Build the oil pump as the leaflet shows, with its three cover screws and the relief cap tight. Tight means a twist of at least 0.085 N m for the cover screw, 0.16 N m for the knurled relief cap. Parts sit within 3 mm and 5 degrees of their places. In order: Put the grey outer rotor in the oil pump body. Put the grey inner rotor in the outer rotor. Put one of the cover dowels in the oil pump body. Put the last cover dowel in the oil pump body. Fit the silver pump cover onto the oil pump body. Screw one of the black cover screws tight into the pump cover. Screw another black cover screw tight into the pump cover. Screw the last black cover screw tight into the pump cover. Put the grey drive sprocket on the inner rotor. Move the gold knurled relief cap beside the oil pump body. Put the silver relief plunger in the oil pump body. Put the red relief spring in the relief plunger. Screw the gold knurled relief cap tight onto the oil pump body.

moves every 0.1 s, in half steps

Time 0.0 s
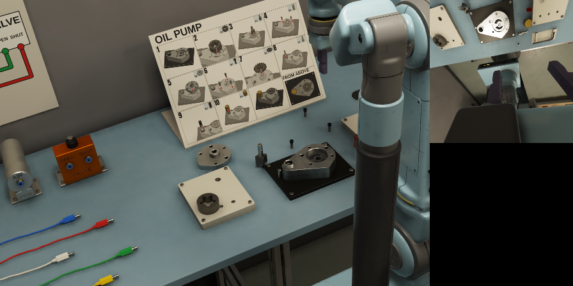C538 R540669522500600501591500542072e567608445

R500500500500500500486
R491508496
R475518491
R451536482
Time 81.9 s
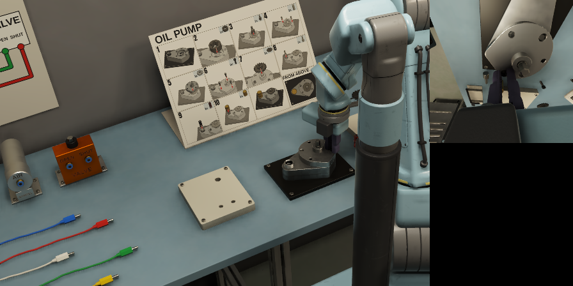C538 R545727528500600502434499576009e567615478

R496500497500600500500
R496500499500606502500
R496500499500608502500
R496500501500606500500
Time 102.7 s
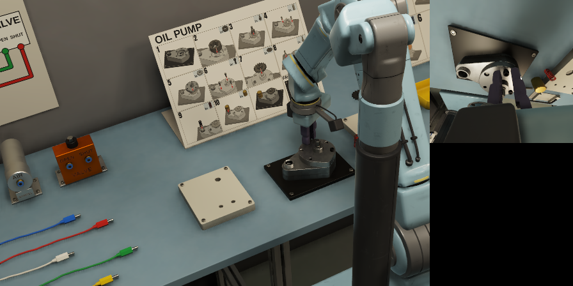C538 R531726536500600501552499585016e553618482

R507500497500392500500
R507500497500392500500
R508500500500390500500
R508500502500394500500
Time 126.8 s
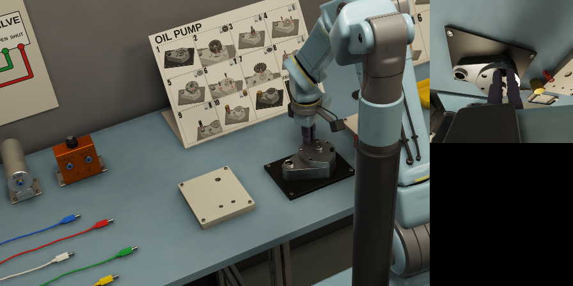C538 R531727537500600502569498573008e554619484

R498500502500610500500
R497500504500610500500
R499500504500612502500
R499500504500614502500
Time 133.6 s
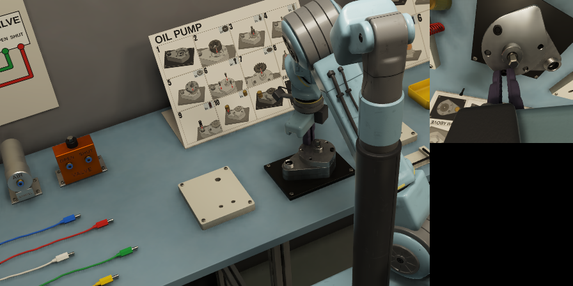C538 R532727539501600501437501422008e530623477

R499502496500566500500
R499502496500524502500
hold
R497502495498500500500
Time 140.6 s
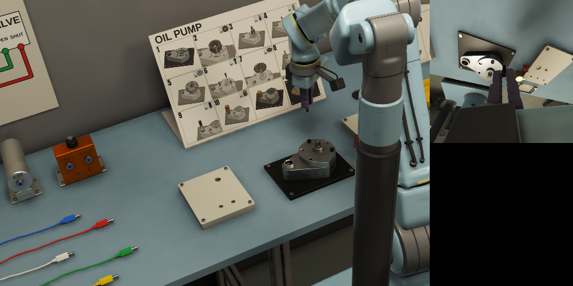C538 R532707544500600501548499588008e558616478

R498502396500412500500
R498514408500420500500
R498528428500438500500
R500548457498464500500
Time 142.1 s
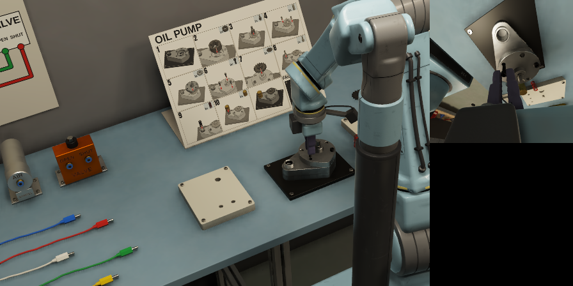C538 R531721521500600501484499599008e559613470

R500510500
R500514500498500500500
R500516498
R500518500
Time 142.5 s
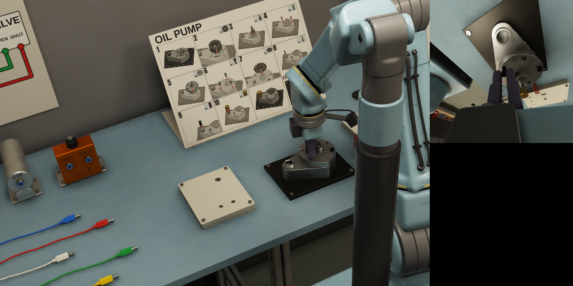C538 R531724521500600500484500599008e559614473

R500516500
R500510500
hold
hold
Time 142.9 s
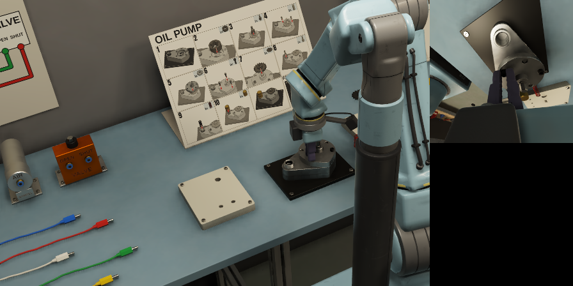C538 R531726522500600501484499599008e558614475

R500500498500546500500
R498500500500592500500
R498500500500606500500
R496500501500608500500
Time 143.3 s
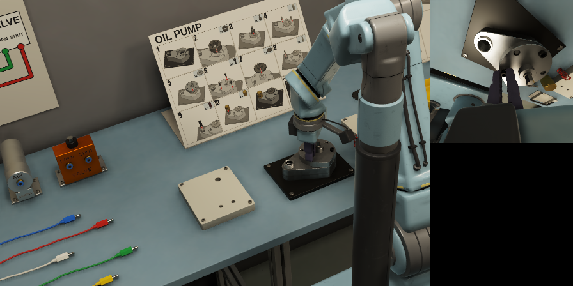C538 R530726522499600501547499589008e556614473

R498500502498606500500
R498500502498608500500
R497500504498608498500
R497500504498608498500
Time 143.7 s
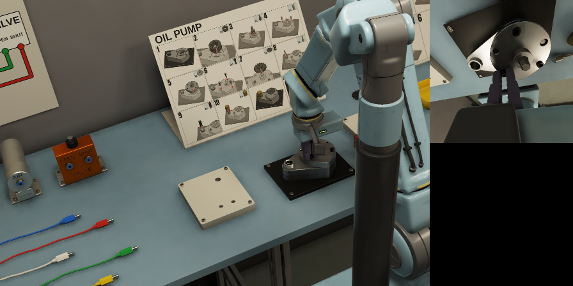C538 R530726522500600501597500526008e552614472

R499500504500608500500
R499500504500606500500
R501500504500606500500
R501500504500608500500
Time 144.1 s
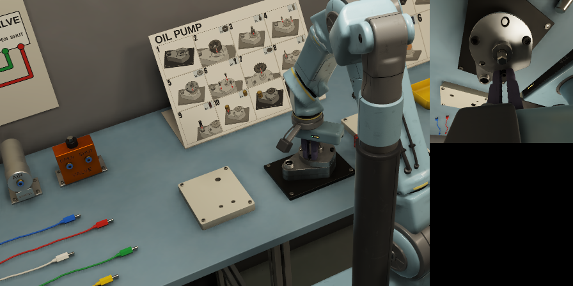C538 R530726523500600501585500447008e548615471

R501500504500608500500
R501500504500606500500
R503500505500608500500
R504500503500606500500
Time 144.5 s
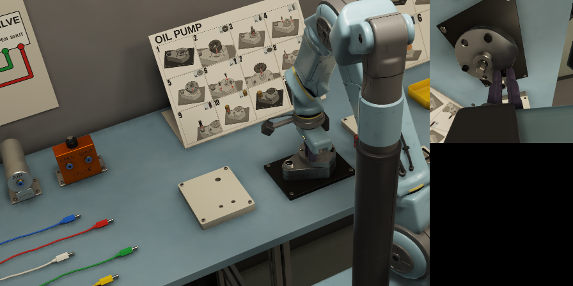C538 R531726524500600500519500402008e544615470

R504500503500608500500
R504500503500606500500
R504500503500604498500
R502500502500598498500
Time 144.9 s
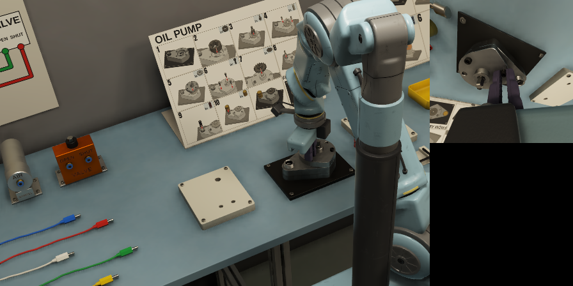C538 R532726523501600499442500419008e539616468

R502500502502562500500
hold
hold
hold
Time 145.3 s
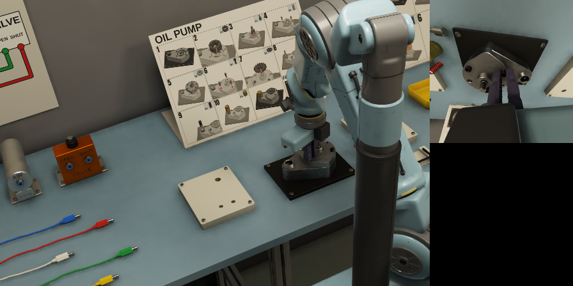C538 R532726523500600500428500431008e537617467

R499500504502500500510
R501500504502500500508
hold
hold
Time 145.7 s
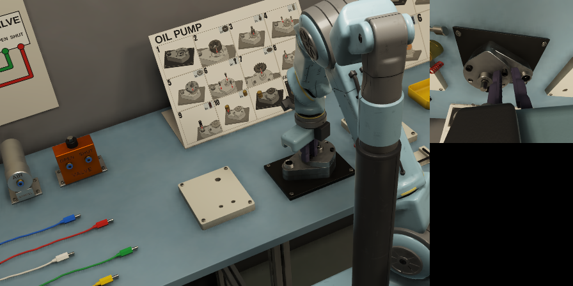C538 R532726524500600500428500431016e537617467

R500500502500474500500
R499500504500428500500
R497500505500398500500
R495500505500388500500
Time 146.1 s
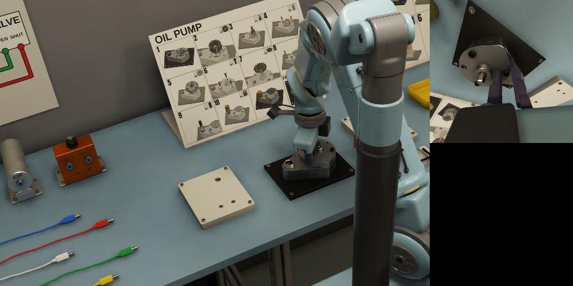C538 R532726525500600501466501406016e540616469

R492500500500384500500
R492500498498382500500
R493500496498384500500
R495500497500388502500
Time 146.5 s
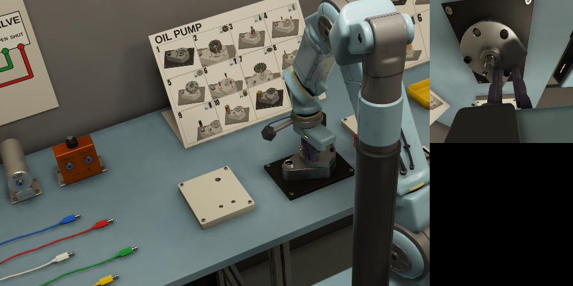C538 R530726524500600500561500421016e545616471

R495500493500390502500
R495500493500390500500
R497500493500390500500
R500500492500390500500
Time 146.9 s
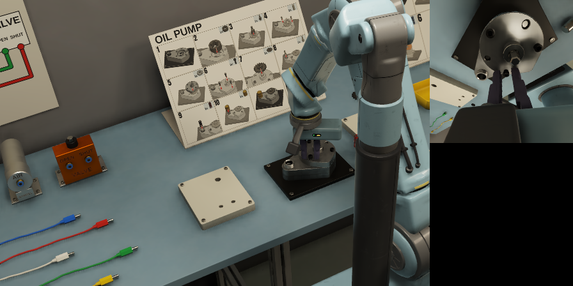C538 R529726523500600500599500483016e549615472

R500500492500390500500
R502498492500392500500
R504500493500394500500
R505500495500394500500
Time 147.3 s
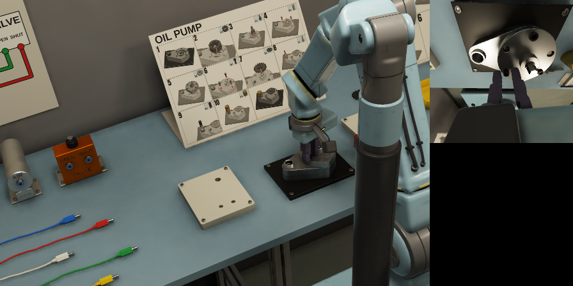C538 R529726521500600500572499569016e553614473

R507500495500394500500
R507500495500396502500
R507500497500396502500
R508500502502394500500
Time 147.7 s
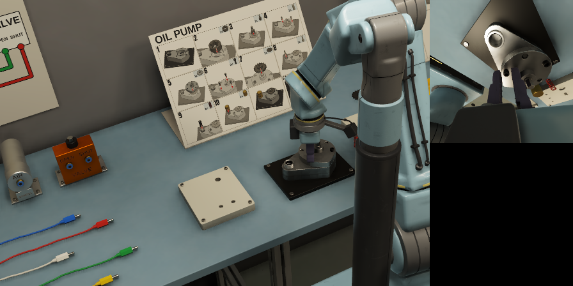C538 R531726521500600501499499600016e557614474

R508500502502394500500
R506500501500396500500
R505500503500396500500
R505500505500404500484
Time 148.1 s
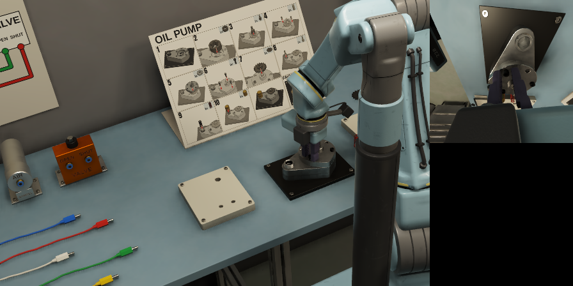C538 R532726521500600501428499569016e561614475

R501500506500442500500
R495500505500492500500
R498500500500548500500
R496500497500590500500
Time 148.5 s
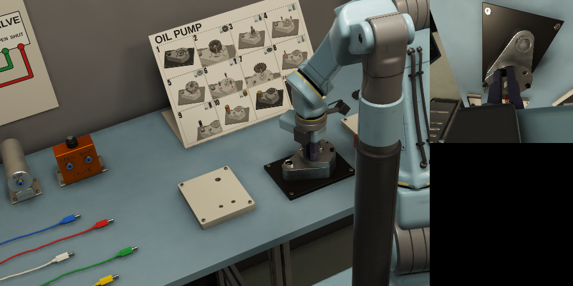C538 R532726522500600501434499575009e562615476

R496500497500606500500
R496500497500608500500
R496500499500606500500
R496500499500606500500
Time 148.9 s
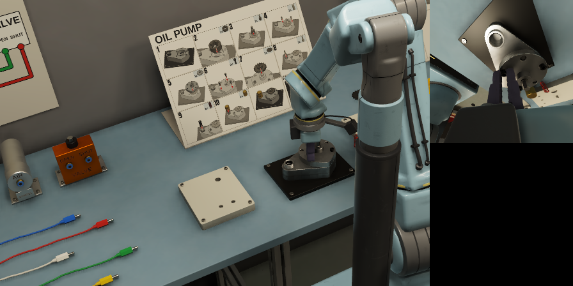C538 R531726522500600501511499599009e558614474

R496500501500604500500
R496500501500606500500
R497500504500606500500
R497500504500604500500
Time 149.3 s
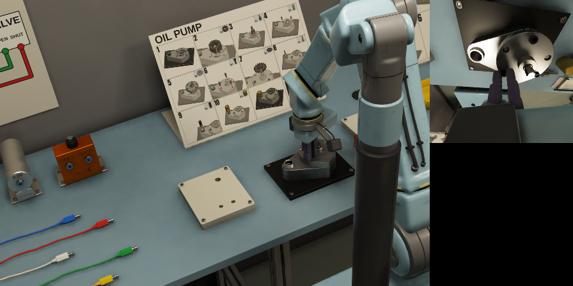C538 R530726522500600501579499561009e554614473

R497500504500604500500
R499500504500610500500
R499500504500610500500
R501500506500612500500
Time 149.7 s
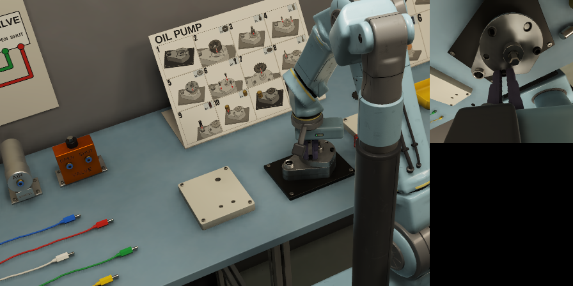C538 R530726523500600501598500482009e550615472

R501500506500610500500
R501500504500610500500
R503500505500608500500
R503500505500610500500
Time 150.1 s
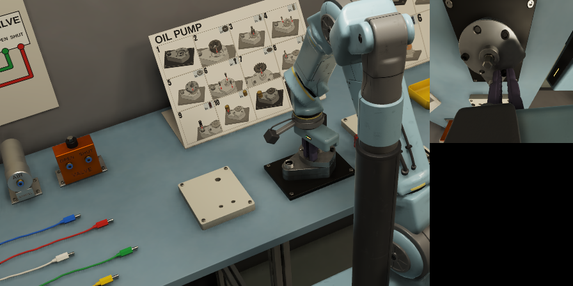C538 R530726524500600500551500414009e546615471

R504500503500610500500
R504500503500612500500
R504500503500616498500
R504500501500614498500
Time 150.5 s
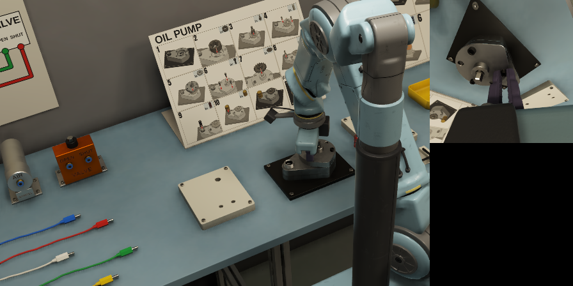C538 R531726524501600500468500405009e541616469

R504500501502614500500
R502500500502582500500
R502500502500532500500
R500500502500506500500
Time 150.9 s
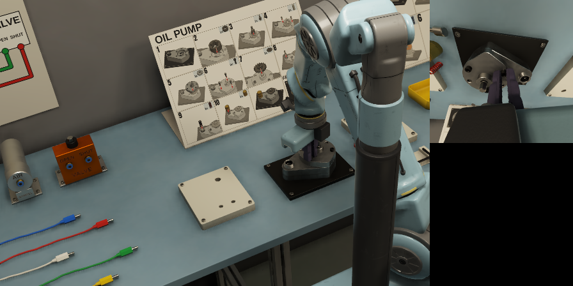C538 R532726523500600499428500431009e537617468

hold
R500500502502498500510
R500500502502498500507
R502500502
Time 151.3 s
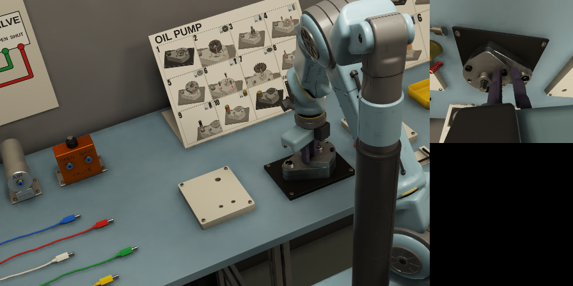C538 R532726524500600500428500431016e537616467

hold
hold
R500502502500464500500
R499502506500416500500
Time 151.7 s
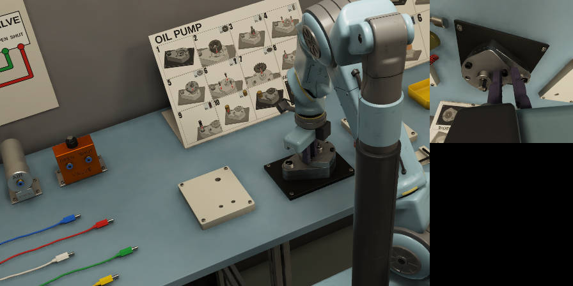C538 R532727524500600500443500418016e538616468

R496500507500392500500
R493498505500384500500
R492498500500382500500
R492500498500386500500
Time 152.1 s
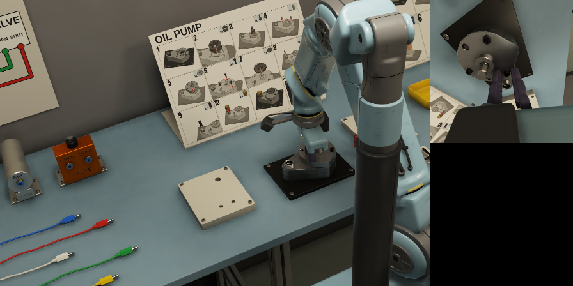C538 R530726525500600501528501404016e543616470

R493500496498388500500
R493500495498386500500
R495500493500388500500
R497500493500390500500
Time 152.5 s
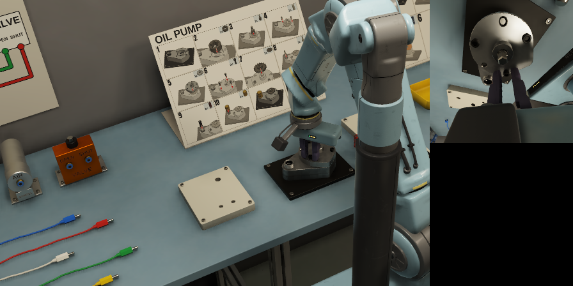C538 R529726524500600501591500459016e547615472

R498500491500388500500
R500500492500390502500
R502500492500392502500
R504500493500392500500
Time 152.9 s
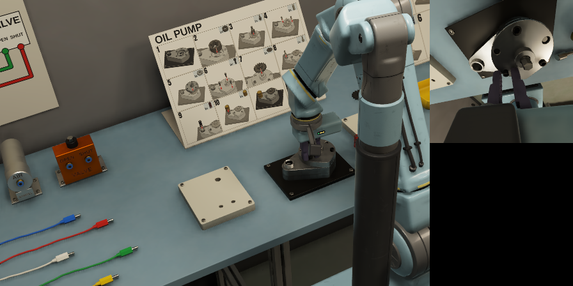C538 R529726522500600500591500540016e552615473

R504500493500394500500
R505500495500394500500
R507500497500394500500
R507500497502394500500
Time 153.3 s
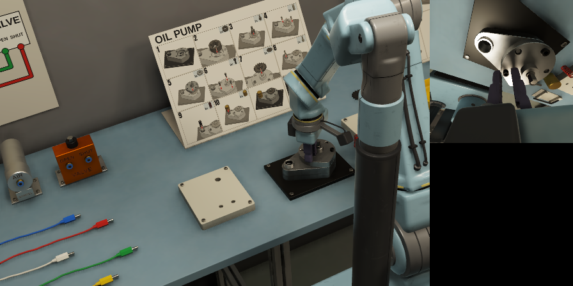C538 R530726521500600500543500590016e556614474

R507500497502394500500
R508500500500394500500
R508500502500396500500
R505500503500396500500
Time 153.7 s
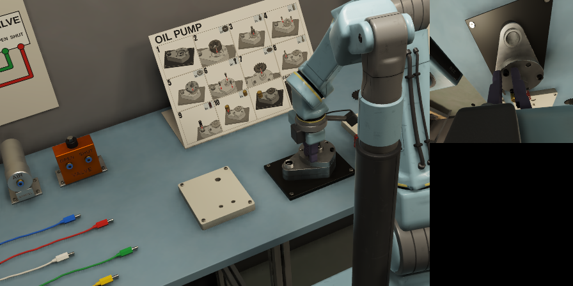C538 R532726521500600501455499589016e560614475

R505500503500394500500
R503500505500414500484
R499500506500458500500
R495500503500508500500
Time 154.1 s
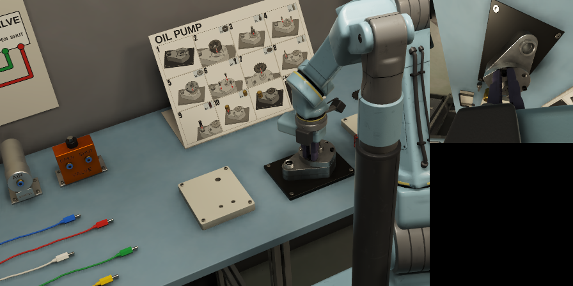C538 R532726522500600502418499557010e562615477

R498500498498562500500
R498500498500596500500
R496500497500606500500
R496500499500608500500
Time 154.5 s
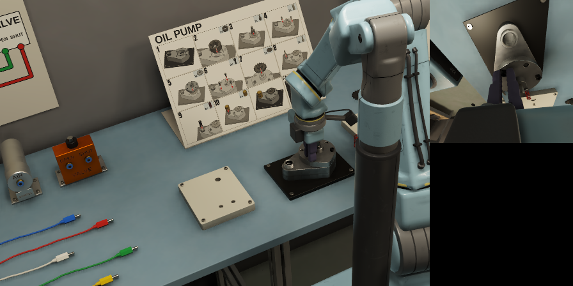C538 R531726522500600501476499597008e559614475

R496500499500606500500
R496500499500606500500
R496500501500606500500
R498500502500606500500
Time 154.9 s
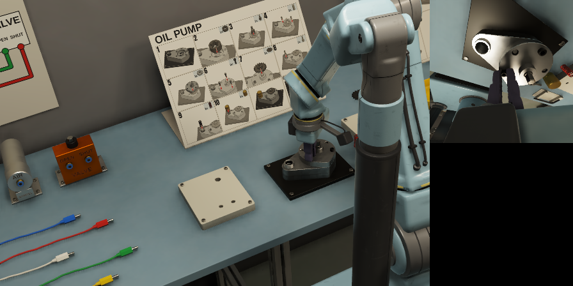C538 R530726522500600501545499589008e556614474

R498500502500608500500
R497500504500608500500
R499500504500610500500
R499500504498612500500
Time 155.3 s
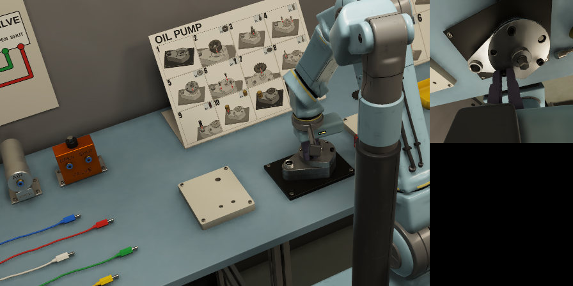C538 R530726522500600501599500516008e552615473

R499500504498612500500
R501500504500610500500
R501500504500612500500
R501500504500612500500
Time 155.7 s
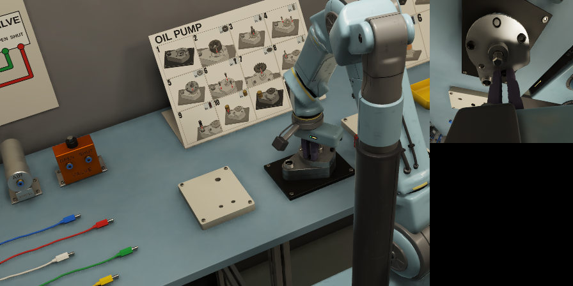C538 R530726523500600501577500437008e548615472

R503500505500610500500
R503500505500612500500
R504502503500610500500
R504502503500612500500
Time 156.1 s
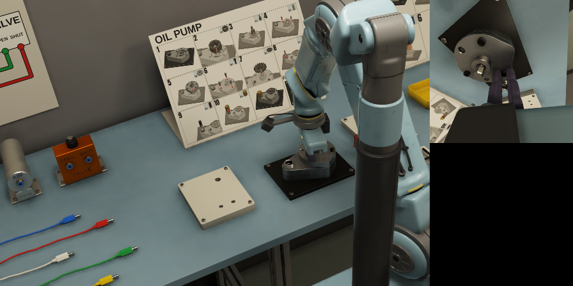C538 R531726524500600500513500401008e543615470

R504502503500610500500
R504502501500612498500
R504500501500608498500
R502500502500566500500
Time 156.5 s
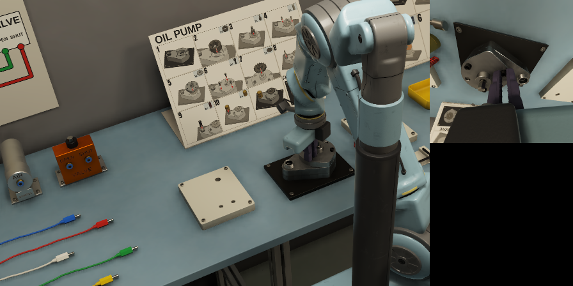C538 R532727523500600500430500428008e538616468

hold
R499500504502502500500
hold
hold
R499500504502498500510
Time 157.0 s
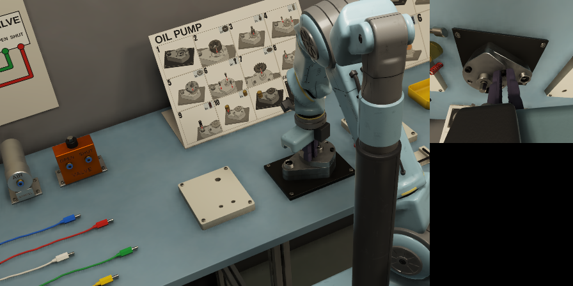C538 R532727523500600500427500431008e537617468

R499500504502498500507
hold
hold
R500502500500492500500
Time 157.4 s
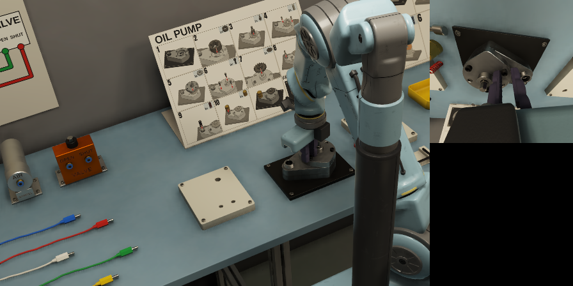C538 R532727524500600501428500431016e537617468

R500502502500450500500
R499500506500406500500
R497498505500386500500
R493500503498386500500
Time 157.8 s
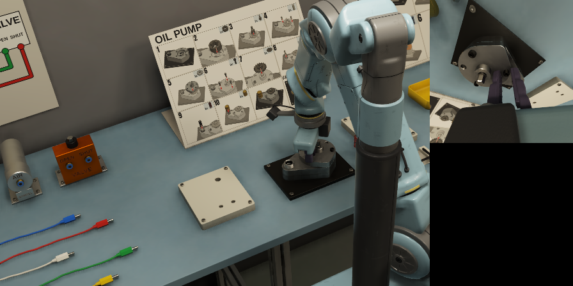C538 R531727525500600501479501402016e541616470

R492500500498384500500
R492500498500384500500
R495500495500388502500
R495500495500390500500
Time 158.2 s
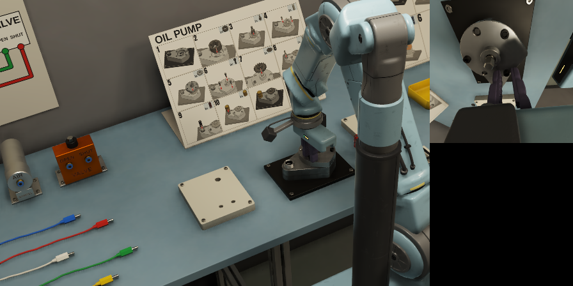C538 R530727524500600501553500415016e546615472

R495500495500388500500
R498500491500390500500
R500500492500390500500
R500500492500390500500
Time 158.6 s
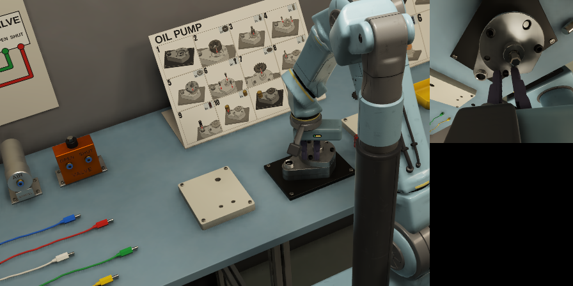C538 R529727523500600501600500496016e550615473

R501500494500392500500
R504500493500392500500
R504500493500392500500
R505500495500396500500
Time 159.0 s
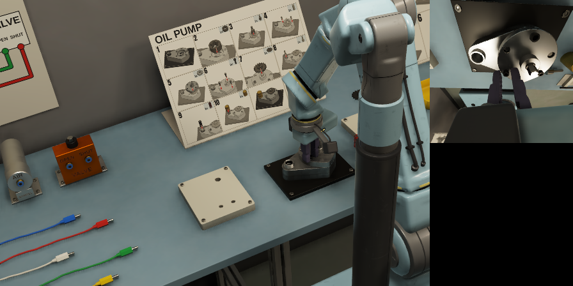C538 R530727521500600501571499570016e554614473

R507500497500394500500
R507500497500394500500
R507500497500394500500
R508500500500394502500
